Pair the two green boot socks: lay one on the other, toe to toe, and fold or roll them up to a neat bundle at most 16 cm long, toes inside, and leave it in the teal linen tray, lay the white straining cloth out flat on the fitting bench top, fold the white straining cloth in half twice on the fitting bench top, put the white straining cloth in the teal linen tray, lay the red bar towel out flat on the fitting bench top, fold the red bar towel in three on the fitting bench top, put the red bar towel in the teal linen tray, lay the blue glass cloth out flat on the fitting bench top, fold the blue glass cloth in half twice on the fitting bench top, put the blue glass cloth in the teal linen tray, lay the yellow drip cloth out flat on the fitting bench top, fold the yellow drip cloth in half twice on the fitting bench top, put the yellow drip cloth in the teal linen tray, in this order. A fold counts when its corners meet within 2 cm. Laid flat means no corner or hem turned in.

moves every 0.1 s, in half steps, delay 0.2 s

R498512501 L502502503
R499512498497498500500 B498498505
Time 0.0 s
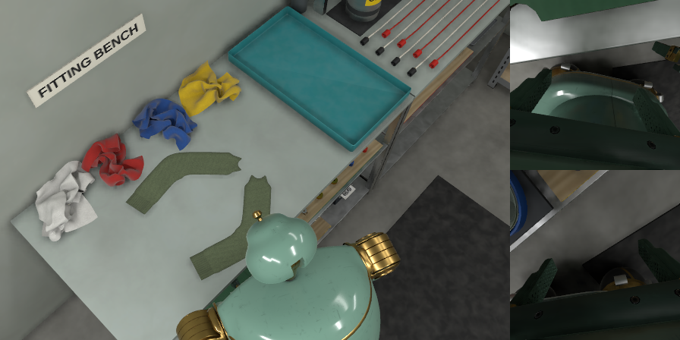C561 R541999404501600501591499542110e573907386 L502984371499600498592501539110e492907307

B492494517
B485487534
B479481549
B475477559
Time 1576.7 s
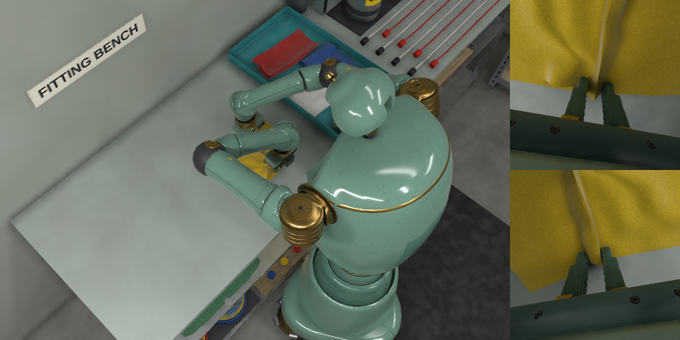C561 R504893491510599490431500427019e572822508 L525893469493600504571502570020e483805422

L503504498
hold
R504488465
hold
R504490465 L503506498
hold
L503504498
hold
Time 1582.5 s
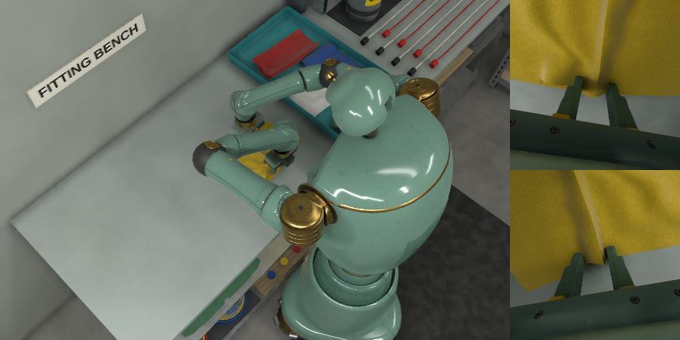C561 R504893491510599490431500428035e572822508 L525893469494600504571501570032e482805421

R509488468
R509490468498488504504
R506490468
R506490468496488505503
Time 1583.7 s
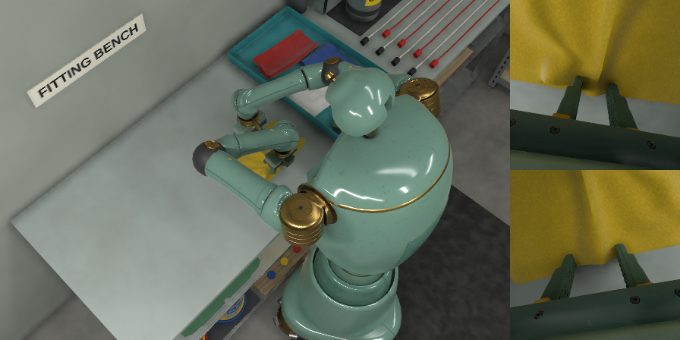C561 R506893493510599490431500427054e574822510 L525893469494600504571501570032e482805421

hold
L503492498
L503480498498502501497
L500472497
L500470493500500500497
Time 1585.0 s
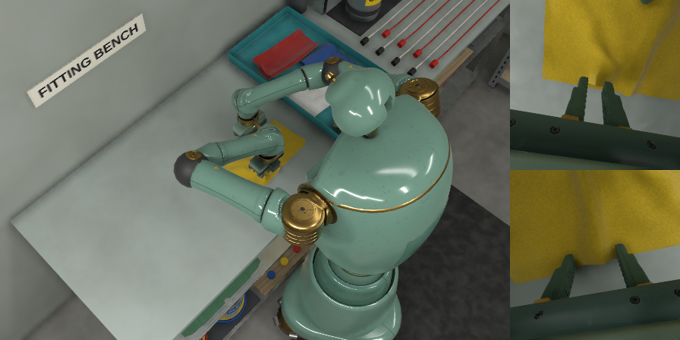C561 R506893493510599490431500427054e574822510 L512885458494600504572501570017e472797409

L496528488
L501526494498500501497
L504518495
L503508498498500501497
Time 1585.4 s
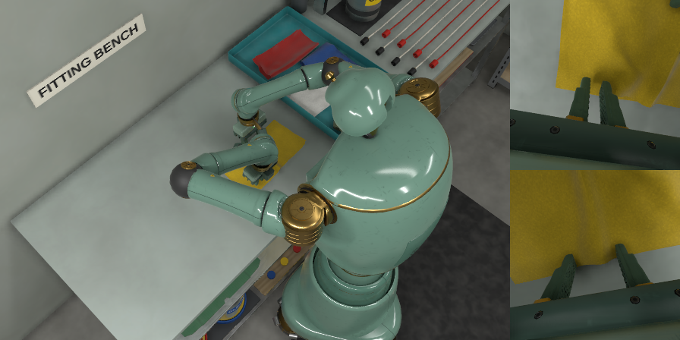C561 R506893493510599490431500427054e574822510 L509890455494600504571502570011e470801403

hold
L505502496500500500497
hold
hold
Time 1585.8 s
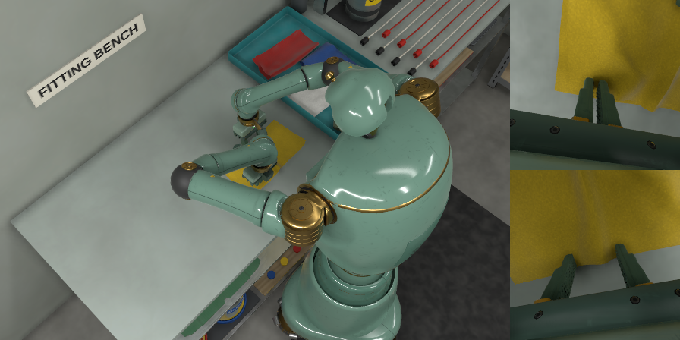C561 R506893493510599490431500427054e574822510 L508892455494600503571502570000e470802403

hold
L505506496
L505508496
L505510496
L505508496
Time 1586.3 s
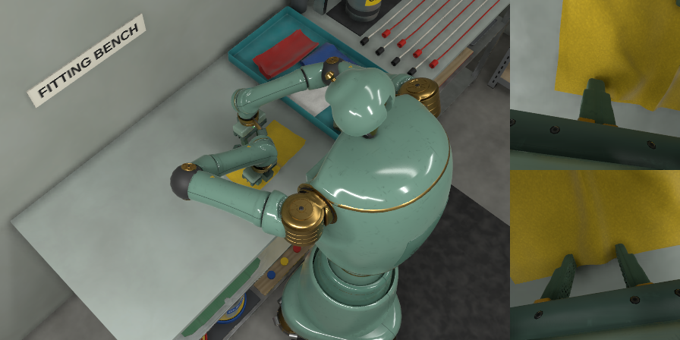C561 R506893493510599490431500427054e574822510 L508892455494600504571501570000e470802403

L505506496
hold
L503504498
hold
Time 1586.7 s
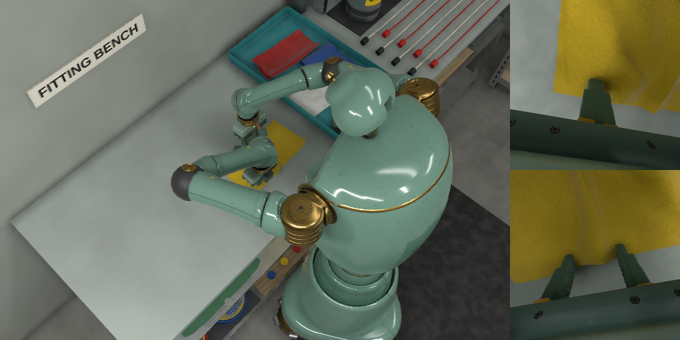C561 R506893493510599490431500427054e574822510 L509893455494600504571501570000e470803403

L505504496
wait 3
L504504495
L501504492
L499504488
L499504488
L497502490
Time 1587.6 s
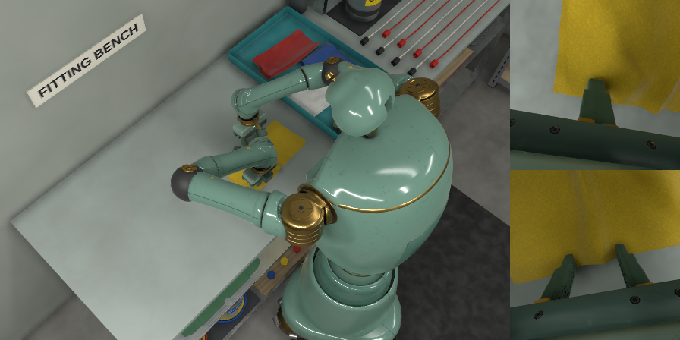C561 R506893493510599490431500427054e574822510 L508893454494600504571501570000e470803402

L497504490
L499504488
L499502488
L499504488
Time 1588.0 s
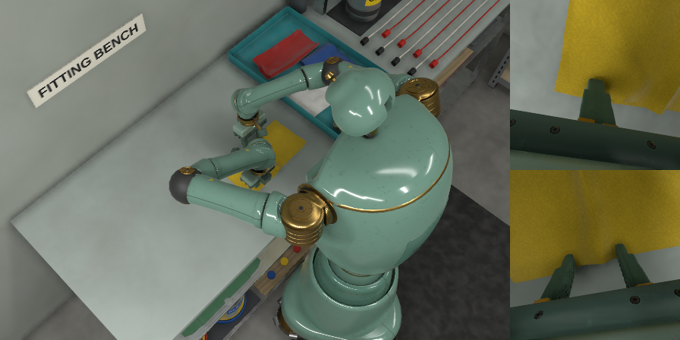C561 R506893493510599490431500427054e574822510 L507893453494600504571501570000e469803400

L499504488
L499504488
L499504488
L500504490
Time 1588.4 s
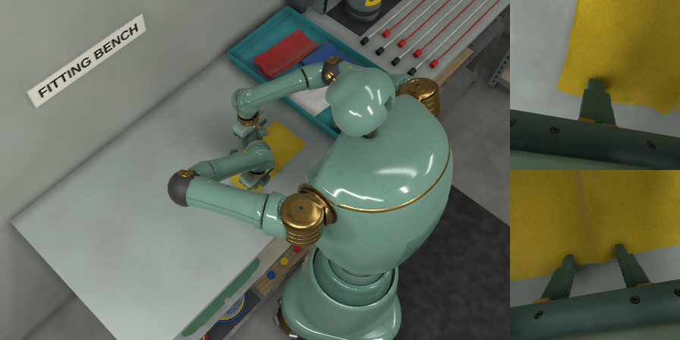C561 R506893493510599490431500427054e574822510 L506893451494600504571501570000e468803398

hold
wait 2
R504488465 L505500496
R505480466 L504490495
R505468466498490504504 L505478496500500503509
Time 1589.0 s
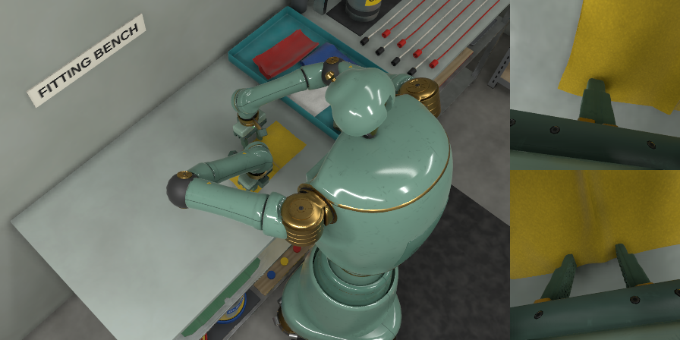C561 R506893493510599490431500427054e574822510 L505893450494600504571501570000e468803397

R506452468 L506466495
R506440468498490504504 L509456496498500501515
R505434466 L515448504498500501500
R506432468497490502505 L521446514498500501516
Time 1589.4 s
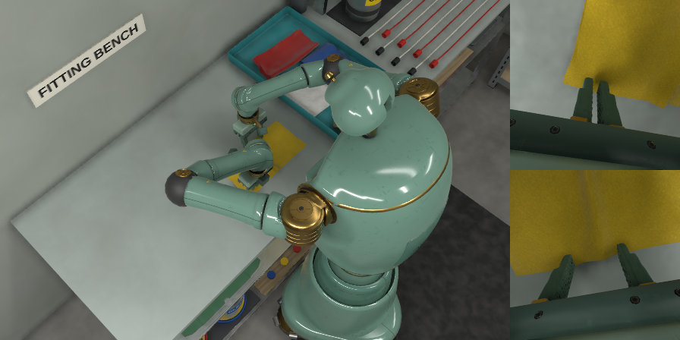C561 R506889493510599490431500428058e575820512 L505888450494600504571502570008e467800397

R504434469 L528446521
R503438468498490501503 L535448526498500501511
R503442468 L537454530
R504448469 L538458534500500500511
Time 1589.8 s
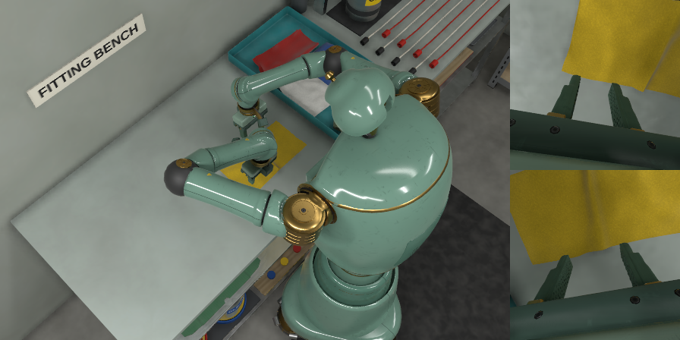C561 R506877493510599489431499428065e574814514 L508877453494600504571502570039e468791401

R506454471 L542462533
R504458472500490503505 L546466535500500500509
R504464472 L548472537
R502470473 L546474538500500500504
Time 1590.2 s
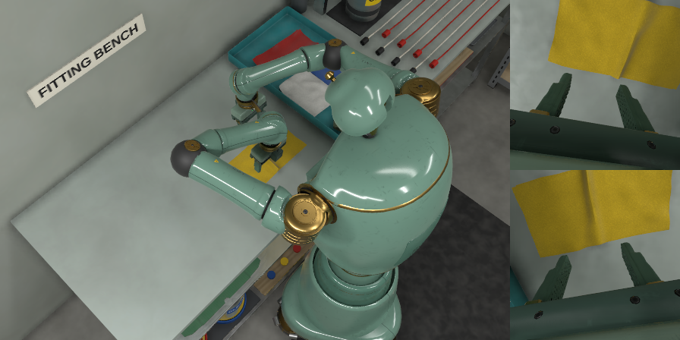C561 R505868492510599489431499428068e573808515 L515867460493600504571502570061e473783409

R504476475 L536482528
R506482475 L528488517
R508488477 L518496507
R508492477500492503504
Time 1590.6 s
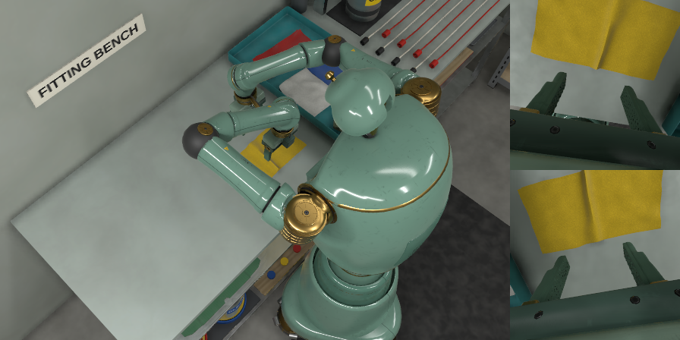C561 R504862491510599489431499428073e572804515 L524862467493600503571503570074e480778418

hold
R509494476500492503497
hold
hold
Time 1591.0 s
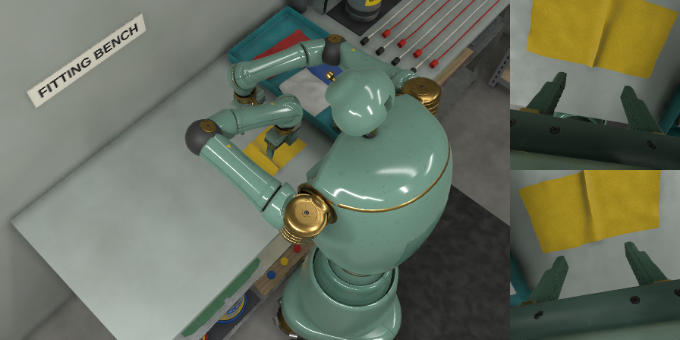C561 R504861491510599489431499428077e572804515 L525861468493600503571502570074e481778419

hold
R508504477 L503510500501500502497
R508516477 L500522500
R508530474 L500534500500502500497
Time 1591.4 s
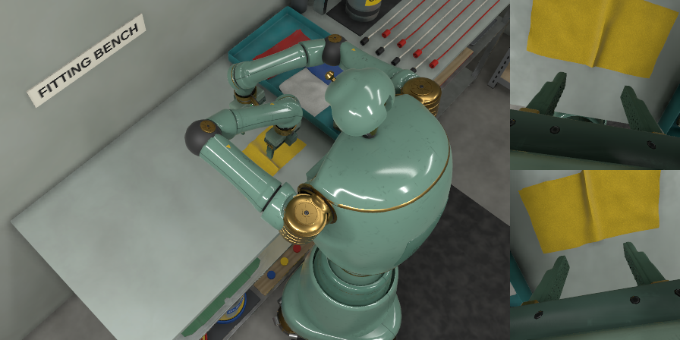C561 R504861491510599489431499428074e572804515 L525861468493600503571502570073e481778419

R508538474 L500544503
R505548474 L500554503502502499497
R504552475 L498562501
R504556472 L500568500501502502497
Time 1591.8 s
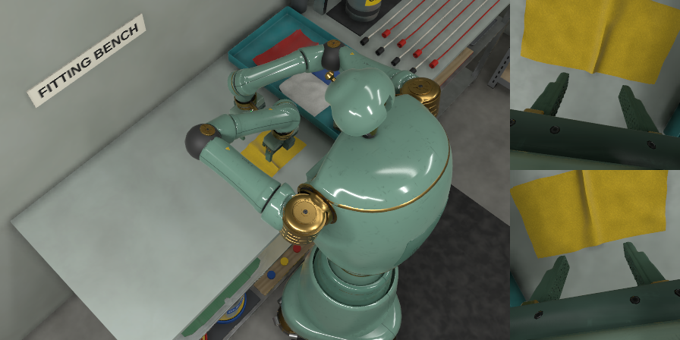C561 R504870491510599489431499428074e572808514 L524869469494600503572502570065e481783420

R506554471 L505568496
R507546472 L508560497501500502497
R505536474 L506552498
R504526472 L506540498500500500497
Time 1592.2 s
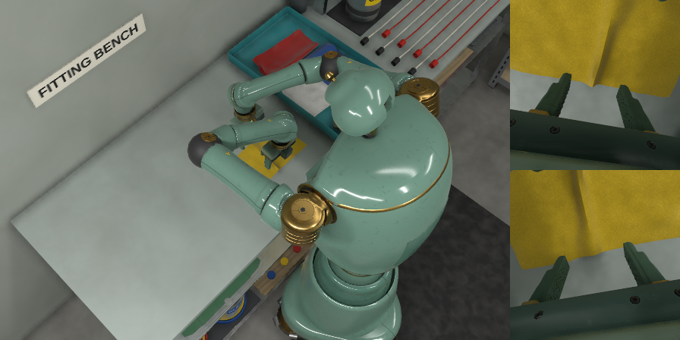C561 R504884490511599489431500428074e572817511 L523884469494600504573502569059e481794421

R503514470 L506528498
R504500469 L506514498500500500497
R504490469
L503500498501500502497
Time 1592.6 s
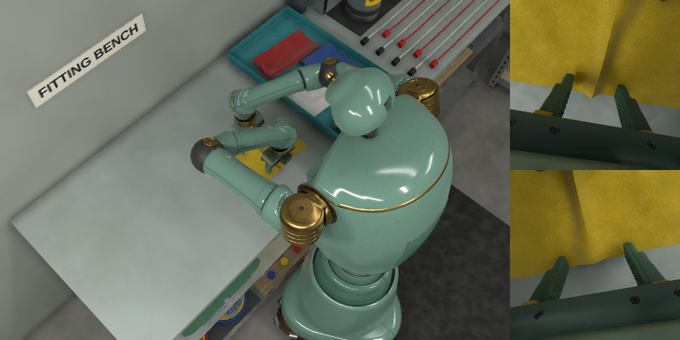C561 R504891490511599490430500428074e572822508 L523891469494600504572502569053e482801421

hold
L505500496500500500497
hold
R502486466 L505502496500500500503
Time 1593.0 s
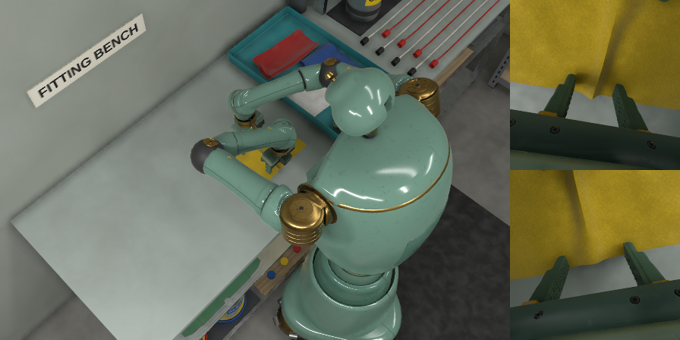C561 R504891490511599490430500429074e572822508 L523891470494600504572502569047e482801421

R502492466 L504508495
R502498463 L504512495
R502500463498488507500 L504514495
R504498465 L505514496
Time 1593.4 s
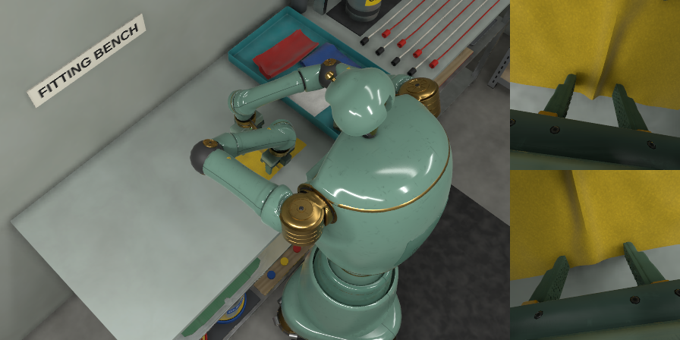C561 R504892490511599490430500429074e572822508 L523892469494600504572501569050e481802421

R505494466 L505510496
hold
R504492465 L505506496
R504490465
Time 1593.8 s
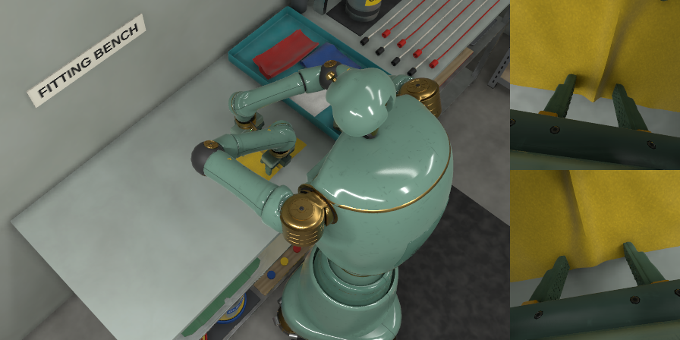C561 R504893490510599490430500428074e572823507 L523893469494600504572501569050e482803421

hold
R504488465 L505504496
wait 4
L505504496498500501500
hold
hold
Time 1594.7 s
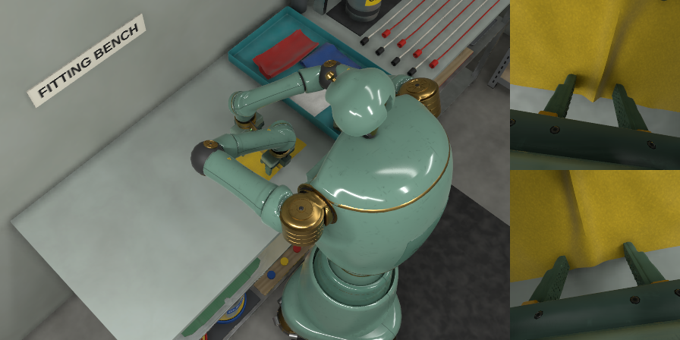C561 R504893490510599490430500428074e572823508 L523893469494600504572501569050e481803421

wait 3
L505506496
hold
hold
L505506496500500503504
L505504496
L505504496500500500504
hold
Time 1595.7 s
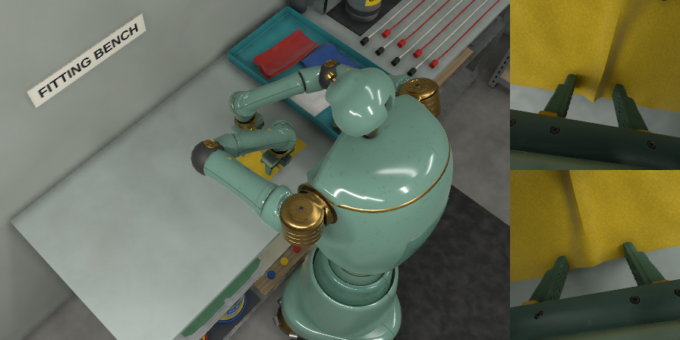C561 R504893490510599490430500428074e572823508 L523893469493600504572502569054e482803421

L505504496498500501505
hold
L505504496500500500504
hold
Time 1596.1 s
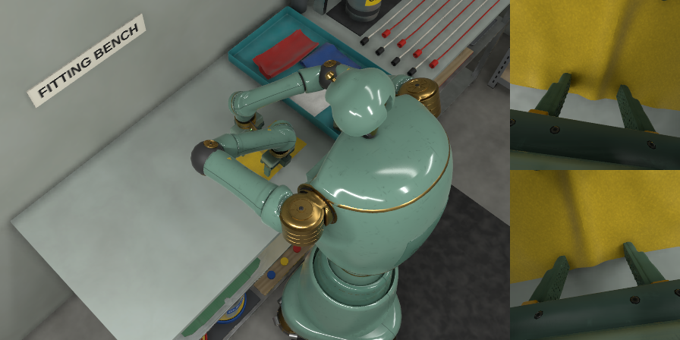C561 R504893490510599490430500428074e572823508 L523893469493600504572502569062e482803421

L505504496498500501504
hold
L505504496500500500504
hold
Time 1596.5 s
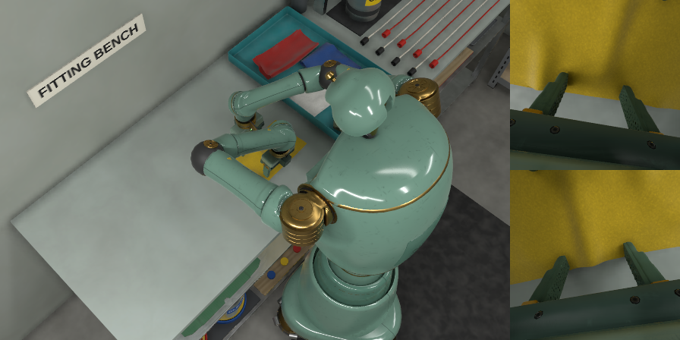C561 R504893490510599490430500428074e572823508 L523893469494600504572502569070e482803421

hold
hold
L505504496500500503500
R504490465 L505506496
hold
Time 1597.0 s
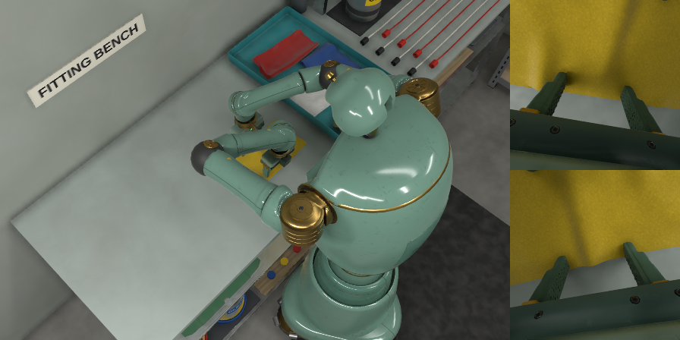C561 R504893490510599490430500428074e572823508 L523893469494600504572502569074e482803421

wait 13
L505508496
hold
L505506496
hold
hold
hold
hold
L505506496500502500500
hold
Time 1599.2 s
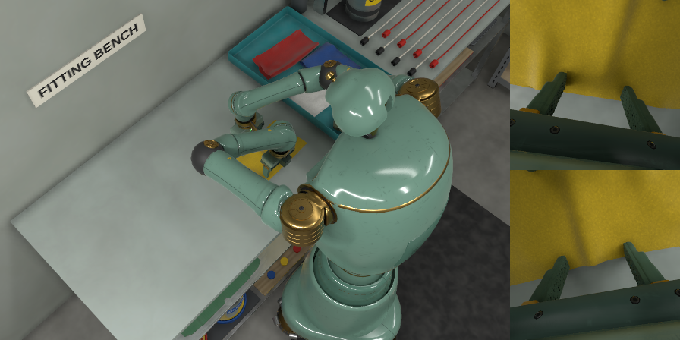C561 R504893490510599490430500429074e572823508 L523893469493600504572502569074e482803421

L505506496500500500500
hold
hold
L505508496
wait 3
L505506496
hold
hold
R504490465496488505497 L505506496500500500497
hold
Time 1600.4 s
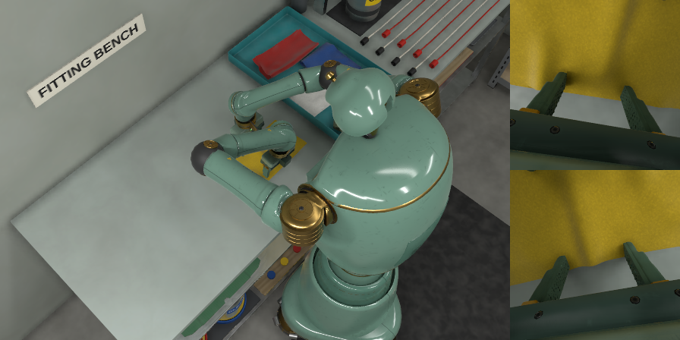C561 R504893490510599490430500429074e572823508 L523893469494600505573501569074e482803421

R504490465498488504497 L505506496500500500497
hold
R504490465496488505497 L505506496500500500497
hold
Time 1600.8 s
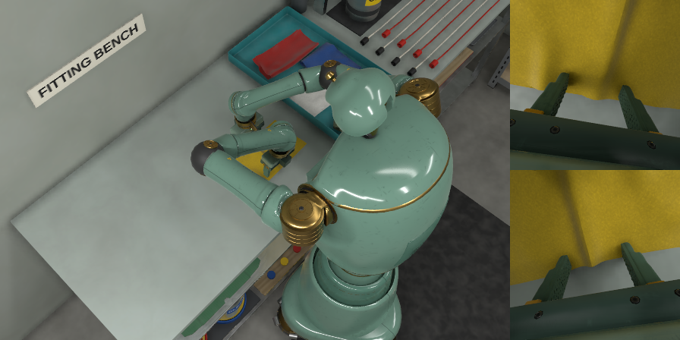C561 R504893490510599490430500428068e572823507 L523893469493600505573501569068e481803421

R504490465498488504497 L506506498500500500497
hold
hold
R504490465496488505500
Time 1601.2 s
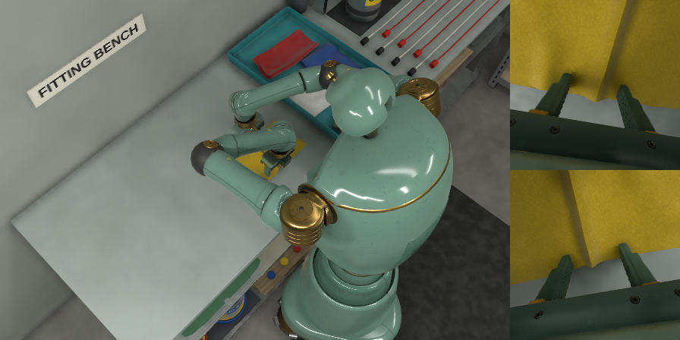C561 R504893490510599490430500428062e572823507 L523893469493600505573501569062e481803421

hold
hold
R502490463498488504497 L505508496500500500497
L505506496
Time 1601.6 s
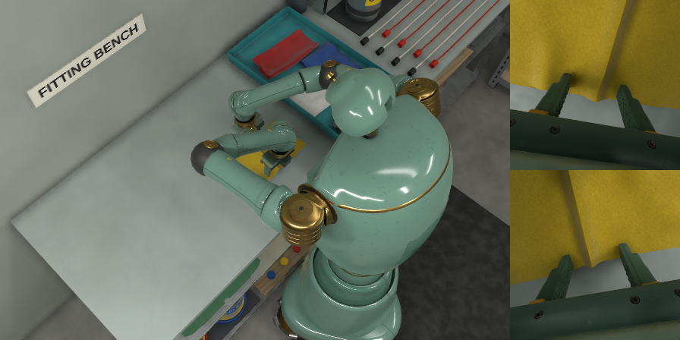C561 R504893491510599490430500429062e572823508 L523893469493600505573501569062e482803421

R505490464496488505497 L505506496500500500497
R505490464
R504490462498488504497 L506506498500500500497
hold
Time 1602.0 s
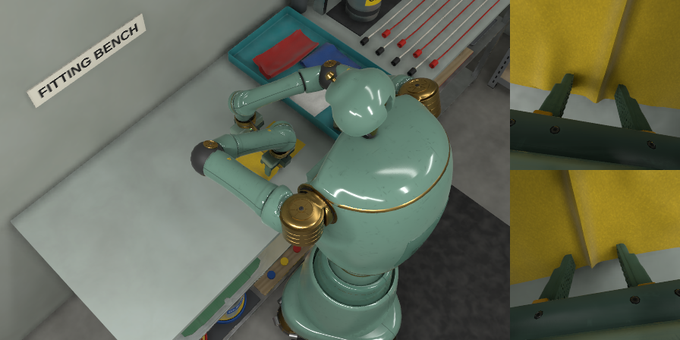C561 R504893491510599489430500429056e572823508 L523893469494600505573501569057e481803421

R502490463496488505497 L505506496500500500497
hold
R504490462496486505497 L505506496500500500497
hold
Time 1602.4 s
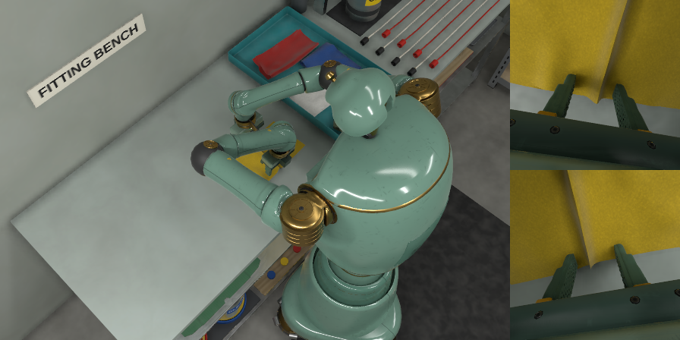C561 R504893491510599489430500429050e572823507 L523893469494600505573501569051e481803421

R504490462496488505497 L506506498500500500497
hold
R502488463
hold
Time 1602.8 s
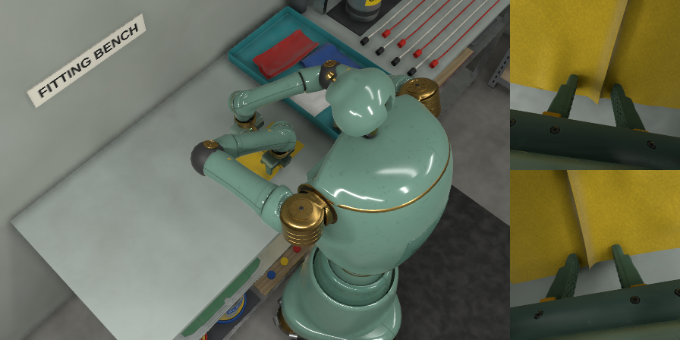C561 R504893491510599490430500429045e572823507 L523893469494600505573501569045e481803421

hold
R504488462496488505497 L506506495500500500497
R504490462
hold
L505508496
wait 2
